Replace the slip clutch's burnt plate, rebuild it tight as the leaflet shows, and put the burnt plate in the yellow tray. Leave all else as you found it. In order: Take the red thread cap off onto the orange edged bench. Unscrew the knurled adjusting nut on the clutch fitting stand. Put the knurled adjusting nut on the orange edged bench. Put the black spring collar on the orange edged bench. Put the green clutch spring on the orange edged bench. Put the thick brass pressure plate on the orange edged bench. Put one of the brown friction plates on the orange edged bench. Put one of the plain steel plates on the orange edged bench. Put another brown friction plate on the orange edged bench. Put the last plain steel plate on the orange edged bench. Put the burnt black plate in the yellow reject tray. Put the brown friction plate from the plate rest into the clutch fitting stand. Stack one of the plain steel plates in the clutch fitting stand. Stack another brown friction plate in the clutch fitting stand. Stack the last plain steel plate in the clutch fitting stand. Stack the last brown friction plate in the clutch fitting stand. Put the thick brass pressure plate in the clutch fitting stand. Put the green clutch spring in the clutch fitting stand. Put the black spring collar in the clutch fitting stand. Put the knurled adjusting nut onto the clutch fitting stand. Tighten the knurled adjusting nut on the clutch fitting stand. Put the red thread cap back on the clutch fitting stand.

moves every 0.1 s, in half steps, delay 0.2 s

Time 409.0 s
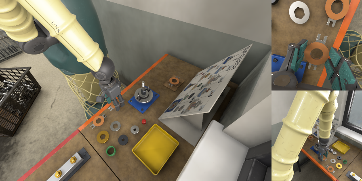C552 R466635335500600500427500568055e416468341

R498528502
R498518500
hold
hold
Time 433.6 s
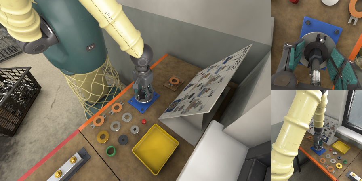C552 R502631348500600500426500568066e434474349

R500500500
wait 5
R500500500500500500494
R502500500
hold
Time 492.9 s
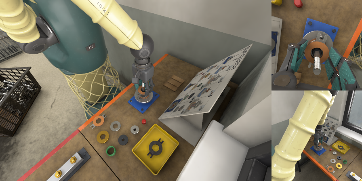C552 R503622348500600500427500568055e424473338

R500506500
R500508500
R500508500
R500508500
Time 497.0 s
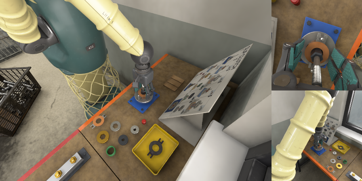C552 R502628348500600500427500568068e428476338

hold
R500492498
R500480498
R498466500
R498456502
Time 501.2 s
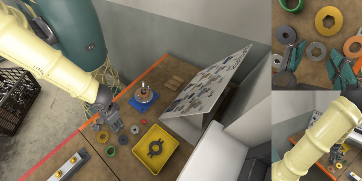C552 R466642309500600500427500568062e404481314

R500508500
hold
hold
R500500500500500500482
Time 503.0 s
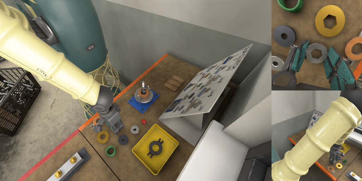C552 R466641309500600500427500568050e403481314

R504438502
R506438506
R509442511
R523446525
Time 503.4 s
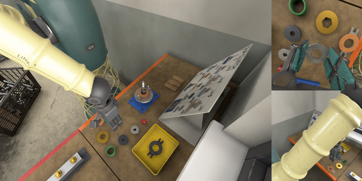C552 R466629309500600500427500568050e393476316

R538450542
R549450551
R553450555e514484527
R551450555
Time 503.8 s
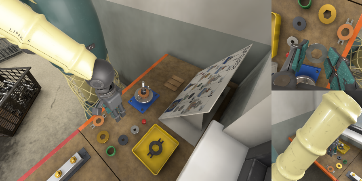C552 R472619316500600500427500568050e392472321

R549452555
R549456553
R551460553
R551470551
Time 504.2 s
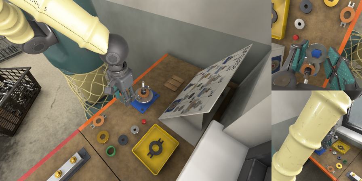C552 R483608328500600500427500568050e396468328

R549478547
R547488545
R543496545
R536502538
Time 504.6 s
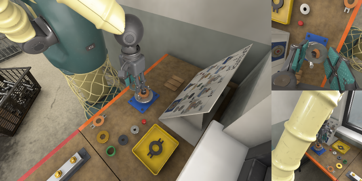C552 R494602339500600500427500568050e402466335

R526504530
R517508519
R507512510
R504520504
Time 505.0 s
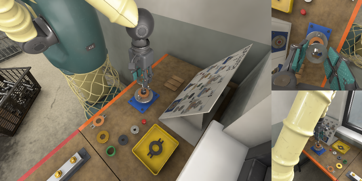C552 R502603347500600500427500568050e411466340

R502528502
R500532502
R500534500
R500534500
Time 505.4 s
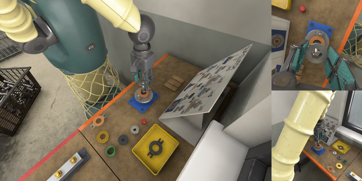C552 R502609347500600500427500568050e415468340

R500534500
R498534500
R498532502e518514493
R500522502
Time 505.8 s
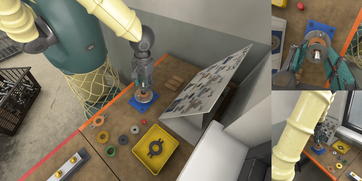C552 R502616347500600500427500568050e420471339

R500514500
hold
hold
hold
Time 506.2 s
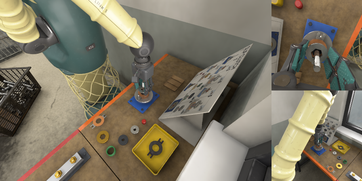C552 R502620347500600500427500568050e422473338

R498500502
hold
R500502502
R500506502
R500506502
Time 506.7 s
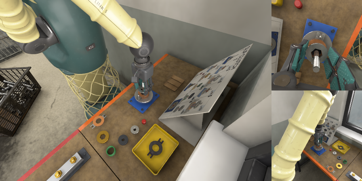C552 R502620347500600500427500568050e423473338

R500504500
R500502500
R500502502
R500502502
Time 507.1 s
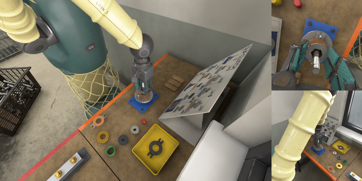C552 R502621348500600500427500568050e423473339

R500504502
R500504500
hold
R500502500
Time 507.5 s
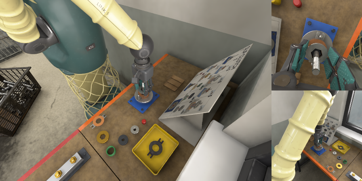C552 R502622348500600500427500568050e424473339

R500502500
R500504500
R500508500
R498510500
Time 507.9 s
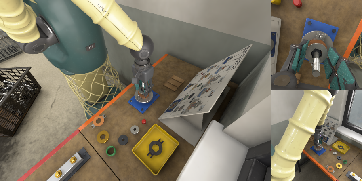C552 R502623348500600500427500568050e425474339

R500508500
R500508500
R498510500
R498510502
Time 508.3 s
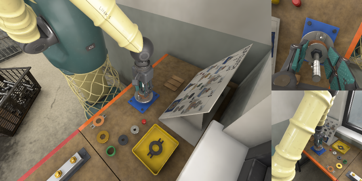C552 R502625348500600500427500568050e426475338

R498506502
R498504500
hold
R498502502
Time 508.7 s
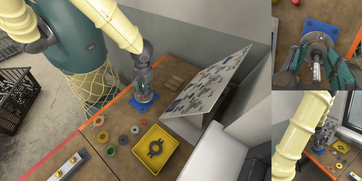C552 R502627348500600500427500568050e427475339

hold
hold
hold
R498502502
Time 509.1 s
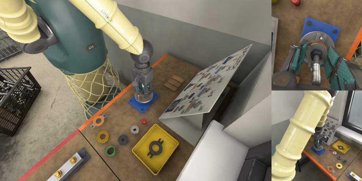C552 R502627348500600500427500568050e427475339

hold
hold
R500504502
hold
R500500500
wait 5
R500500502500500500515
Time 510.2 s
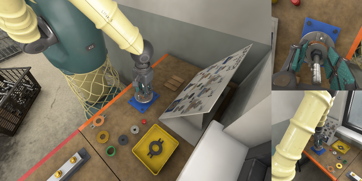C552 R502627348500600500427500568050e427475338

R500500502500500500513
hold
hold
hold
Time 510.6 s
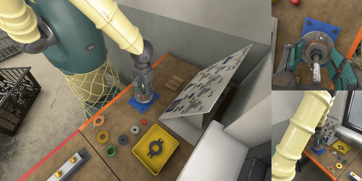C552 R502627348500600500427500568063e428475339

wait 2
R500498500
R498496500
R498496500
hold
R500498500
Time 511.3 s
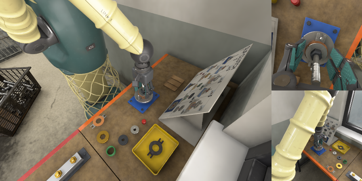C552 R502626348500600500427500568063e427475339

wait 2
R500496500
R500488500
R502474500
R502460500
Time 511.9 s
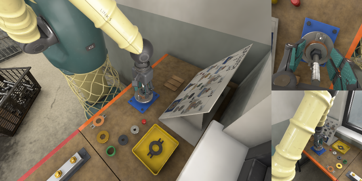C552 R502626348500600500427500568063e426475338

R502448500
R502444502
R502444502
R500448498
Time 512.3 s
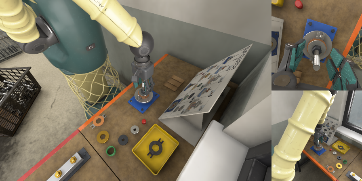C552 R502616347500600500427500568063e419470339

R490454493
R475462486500500500503
R459478482
R443494475500500500503
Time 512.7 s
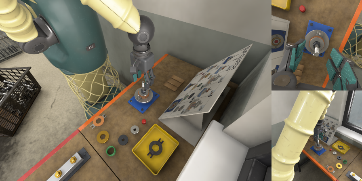C552 R502606347500600500427500568063e413467339

R436508468
R432518464
R430528464
R430532466
